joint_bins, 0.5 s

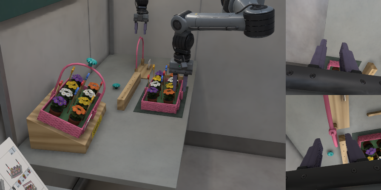R joints 100 41 -125 63 -63 29 26, 594 -386 286, 0 18 -98, -100 0 0, 50. L joints 95 104 -106 133 -82 -9 29, 239 459 282, 0 0 -100, 100 0 0, 30. Torso joints 631. Base. Camera 154 1691 834, 17 -88 -43, -98 -21 3

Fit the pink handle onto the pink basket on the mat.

108 123 129 115 142 125 126 137 128 128 128 128 128 128 128 82 128 128 128 128
